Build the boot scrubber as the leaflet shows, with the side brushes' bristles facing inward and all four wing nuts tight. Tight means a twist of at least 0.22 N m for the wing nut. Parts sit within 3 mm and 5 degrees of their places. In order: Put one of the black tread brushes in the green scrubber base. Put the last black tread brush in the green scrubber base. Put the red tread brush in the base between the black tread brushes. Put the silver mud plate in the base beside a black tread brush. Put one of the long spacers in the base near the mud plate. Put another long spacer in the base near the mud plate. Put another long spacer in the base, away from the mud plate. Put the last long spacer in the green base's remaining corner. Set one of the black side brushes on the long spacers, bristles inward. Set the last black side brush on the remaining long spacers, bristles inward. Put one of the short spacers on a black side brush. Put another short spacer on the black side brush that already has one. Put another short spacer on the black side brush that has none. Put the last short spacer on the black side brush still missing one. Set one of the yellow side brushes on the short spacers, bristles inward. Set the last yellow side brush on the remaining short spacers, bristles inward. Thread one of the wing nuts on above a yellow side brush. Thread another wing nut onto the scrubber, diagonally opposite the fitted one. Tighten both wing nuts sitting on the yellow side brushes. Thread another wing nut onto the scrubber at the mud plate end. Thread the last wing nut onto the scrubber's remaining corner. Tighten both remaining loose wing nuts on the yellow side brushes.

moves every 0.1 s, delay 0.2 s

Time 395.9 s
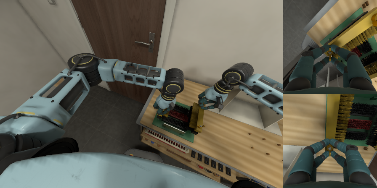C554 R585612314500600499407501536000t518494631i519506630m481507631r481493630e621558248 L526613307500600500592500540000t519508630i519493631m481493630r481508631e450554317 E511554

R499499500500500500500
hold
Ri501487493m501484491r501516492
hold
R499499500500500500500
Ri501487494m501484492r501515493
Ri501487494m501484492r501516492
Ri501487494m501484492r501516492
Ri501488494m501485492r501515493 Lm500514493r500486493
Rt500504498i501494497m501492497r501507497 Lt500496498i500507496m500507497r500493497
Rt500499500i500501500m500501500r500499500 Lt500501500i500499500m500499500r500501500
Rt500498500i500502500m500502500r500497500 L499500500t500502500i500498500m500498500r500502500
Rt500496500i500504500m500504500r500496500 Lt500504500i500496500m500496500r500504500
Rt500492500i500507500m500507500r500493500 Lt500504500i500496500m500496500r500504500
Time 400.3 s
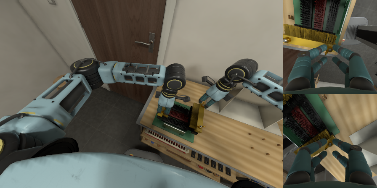C554 R584608314500600499584501555013t519485631i519514631m481515631r481485631e621555247 L526609307500600500479500402012t519514631i519486631m481486631r481514631e450558316 E511554

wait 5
L498499499
hold
hold
hold
R499507499t500505500i500495500m500496500r500504500 L499506500t500496500i500504500m500504500r500495500
R499513499500504500500 L499512499500504500500
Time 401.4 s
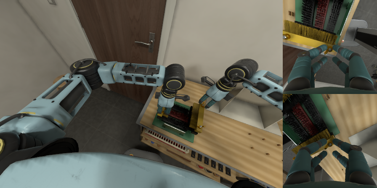C554 R584608314500600499581501558013t519485631i519514631m481515631r481485631e621555247 L525609307500600500483500401012t519514631i519486631m481486631r481514631e449559316 E511554

R499513499500523500500t500505500m500496500 L499512499500523500500t500496500i500504500m500504500r500495500
R499508499500546500500t500505500i500495500m500496500r500504500 L499507499500545500500t500496500i500505500m500504500r500495500e500496501
R498504500500564500500t500505500i500495500m500496500r500503501 L499504499500564500500t500497501m500504500r500495500
R498501500500573500500t500505500m500496500e499502502 L498502500500573500500t500497501i500505500m500504500r500495500
R499499500500577499500i500496500m500496500r500503501 L499501500500577500500t500497501i500505500m500504500
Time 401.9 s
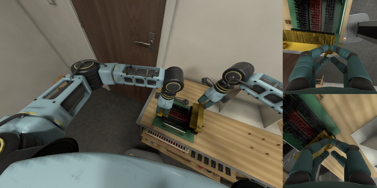C554 R584612314499600499594501535000t519492631i519508631m481510631r481491630e621556248 L525612307500600500458500409001t519508630i519491631m481491631r481508631e449559316 E511554

R499499499500578499500t500501499i500498499m500498500 L499501500501578500500t500497499i500506498m500506498r500493497
R500500499500579499500t500507497i500490496m500492497r500508497 L499500500501579500500t499488494i500519490m500518491r500481490
R500500499500579500500t500514493i500479489m500481490r500518490 L499500500501579500500t499481489i500529481m500528482r500471481
R499500499500579500500t500521488i500470481m500472482r500527482 L499500500500579500500t499480488i500531479m500530480r500469479
R499500499500579500500t500521487i500469479m500471480r500528480e500499501 L499500499500579501500e502493500
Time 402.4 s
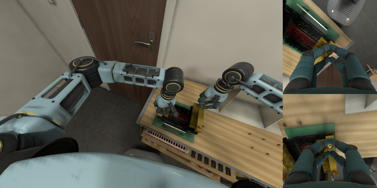C554 R584612315499600500579501439000t519495631i519506631m481507631r481494631e621557248 L525612307500600501401500487000t519504631i519494631m481494631r481505631e449557316 E511554

R498500499500579500500r500527481 L499500499500579501500
R498500499500579499500t500520488m500472481 L499500499500579500500
R498500499500579500500 L499500499500579500500
R498500499500579500500 L498499499500579500500
R498499499500579500500 L498499499500579500500e502496500
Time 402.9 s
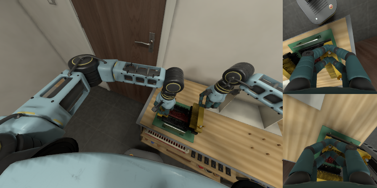C554 R585612315499600501488501401000t519496630i519505631m481505630r481495630e621557247 L526612307500600500438500579000t519504630i519494631m481494630r481504631e450555316 E511554

R498499499500579500500 L498499499500579500500
R498499499500579500500 L498499499500579500500
R498499499500579500500 L498499498501579500500
R498499499500579500500 L498499499501579500500e501496500
R498499499500571500500 L498499499501571500500
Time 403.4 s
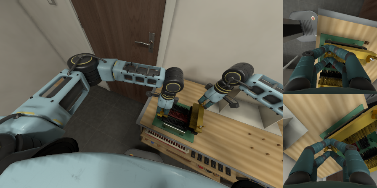C554 R585612315500600501408501460000t519496630i519505631m481505630r481495630e621558247 L526612307500600499537501593000t518504630i519494631m481494630r481504631e449554316 E511554

R498497500500531500500 L498497499500531500500
R499494500500485500500 L498494499500484500500e501497500
R499490500500446500500 L498491499500446499500e500496501
R499488499500427500500e501493502 L499489499500427499500e499495500
R500490498500419500500 L499490499500419499500e501498500
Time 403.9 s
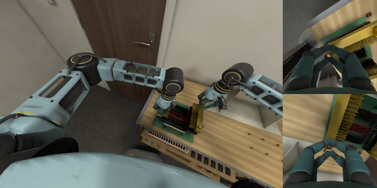C554 R585612315501600501400501509000t519496630i519505631m481505630r481495630e621559247 L526612307500600500577500564000t518504630i519494631m481494630r481504631e450554316 E511554

R500491498500416500500 L500491499500417500500e500499500
R499495499500415499500 L499495499500415500500e500499500
R499497499500415500500 L499498500500415500500
R499498500500415500500 L499499500500415500500
R499499499500415500500 L499499500500415500500
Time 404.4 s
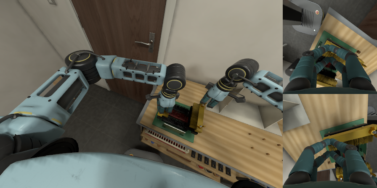C554 R585608315500600501444501417000t519496630i519505631m481505630r481495630e621556247 L526608307500600500482500598000t518504630i519494631m481494630r481504631e450552316 E511554

R499499499500415500500 L499499499500415499500
R499499499501415500500 L499500499500415499500e499503500
R498499499501415500500 L498500499500415499500
R498499500500415500500 L499500500500415499500
R499501500500415500500 L499501499500415499500
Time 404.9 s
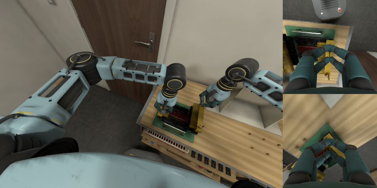C554 R584608315499600500550501413000t519496630i519505631m481505630r481495630e621556247 L525608307500600501403500526000t518504630i519494631m481494630r481504631e450553316 E511554

R499505500500420500500 L499504499500419500500e499503500
R500510499500440500500 L499509499500440500500e499504500
R500514499500468500500e500501500 L499514499500468500500
R499512499500509500500 L499512500500509500500
R499507499501544500500 L499507500500544500500
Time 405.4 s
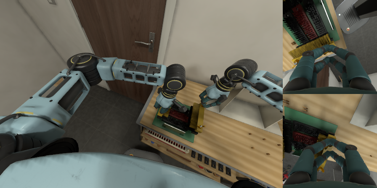C554 R584609314499600499600501495000t519496630i519505631m481505630r481495630e621556248 L525609307500600501426500433000t518504630i519494631m481494630r481504631e450554316 E511554

R498503499501567500500 L499503499500567500500
R499500499501578500500 L499501499500579500500
R498500499500583500500 L498500499500583500500e501497500
R498499499500584500500 L498500499500584500500
R498499499500585500500 L498500499500585500500
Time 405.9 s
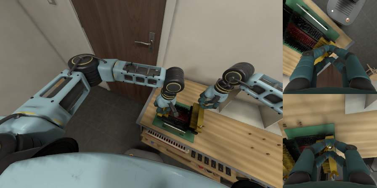C554 R584612315499600500579501439000t519496630i519505631m481505630r481495630e621557247 L526612307500600501401500488000t518503630i519494631m481494630r481504631e450555316 E511554

R498499499500585500500 L498500499500585500500e501496500
R498499499500585500500 L498500499500585500500
R498500499500585500500 L498500499500585500500
R498500499500585500500 L498500499500585500500
R498500499499585500500 L498500499500585500500e502496500
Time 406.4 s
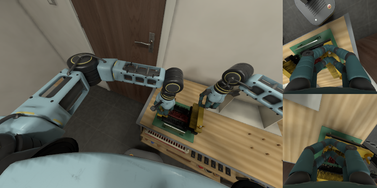C554 R584612315499600501479501402000t519496630i519505631m481505630r481495630e621558247 L525613307501600500445500584000t518503630i519494631m481494630r481504631e449554316 E511554

R498500499499585500500 L498500499501585500500
R499500499499585500500 L498500499501585500500
R499499499500585499500e500501501 L498500499501585500500
R499499499500581499500 L498500499500581500500e502497500
R499499500500560500500 L498500499500560500500
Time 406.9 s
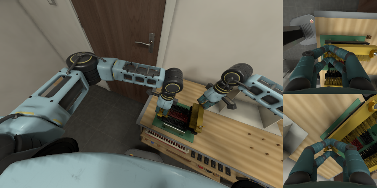C554 R585613315501600501403501476000t519496630i519505631m481505630r481495630e620559247 L525613307500600500551500586000t518504630i519494631m481495630r481504631e449553316 E511554

R499499500500536500500 L498499499500536500500
hold
hold
hold
L499500500
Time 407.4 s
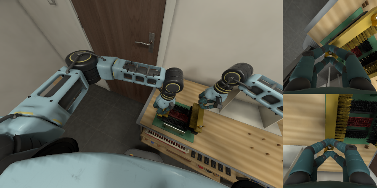C554 R585612315501600500408501538000t519496630i519505631m481505630r481495630e621559247 L526613307500600500592500538000t518504630i519494631m481495630r481504631e450552316 E511554

hold
R499499500500496500500 L499499500500496500500
R499496500500475500500 L499497500500475500500
R499492500500451500500 L499494500500451500500
R499489499500431500500 L499491499500431499500e501498500
R499487498501421500500 L499489498501421499500e501496500
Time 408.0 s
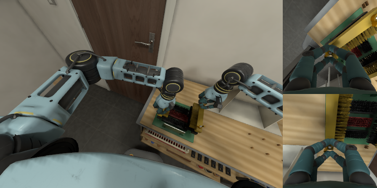C554 R585612315501600500406501533000t519496630i519505631m481505630r481495630e621559247 L526612307500600500590500543000t518504630i519494631m481494630r481504631e450552316 E511554

R499489498500418500500 L498489498501417500500e501496500
R499491498500416500500 L498491499500416500500e501498500
R499495499500415500500 L498495499500416500500e501498500
R499497500500415500500 L499498500500415499500
R499498500500415500500 L499499500500415499500
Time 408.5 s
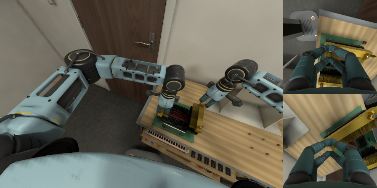C554 R585609315500600501420501441000t519496630i519505631m481505630r481495630e621558247 L525609307500600501515499599000t518504630i519494631m481494630r481504631e450551316 E511554

R498499499501415500500e500497501 L499499499500415499500
R498499499501415500500 L499500499499415499500
R498500499501415500500 L499500499499415499500e500500500
R499500499500415500500 L499500499500415500500
R499500499500415500500 L499500500500415500500
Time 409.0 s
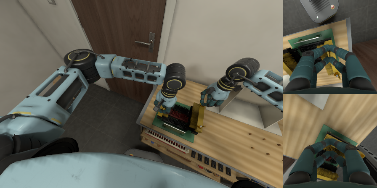C554 R584607315499600501518501402000t519496630i519505631m481505630r481495630e621556247 L525608307500600501418500557000t518504630i519494631m481494630r481504631e449551316 E511554

R499501499500415500500 L499502500500415500500
R499504499500420500500 L499505500500419499500
R499509499500440500500 L498510500500440499500
R499513499500468500500 L499514499500469499500
R499512499500509500500 L499512499500509500500e499502500
